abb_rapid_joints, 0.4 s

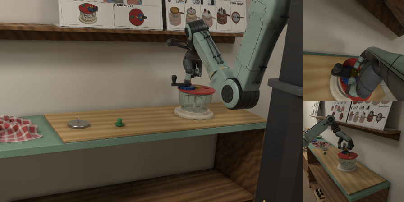R joints 0 10 117 -21 -95 28, 592 -55 970, -1 0 -100, 81 -59 -1, 19, tips 22 30 129, 23 83 131, 8 52 88, -13 48 79. Torso joints 711. Camera -775 794 1303, 86 -43 -25, -43 -90 7
MoveAbsJ [0.0,9.5,116.7,-20.6,-95.0,28.4], vmax, fine, tool0;
g_MoveTo 18.9;
Set_thumb [22.2,29.5,128.6];
Set_index [22.6,82.8,130.8];
Set_middle [8.2,52.1,88.0];
Set_ring [-13.0,48.2,78.6];
Set_torso [710.5];

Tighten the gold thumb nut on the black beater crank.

MoveAbsJ [10.7,8.7,117.7,5.8,-89.6,-7.8], vmax, fine, tool0;
Set_thumb [22.1,29.6,128.5];
Set_index [22.3,82.8,130.8];
Set_middle [8.2,52.1,89.3];
Set_ring [-13.0,48.3,79.5];
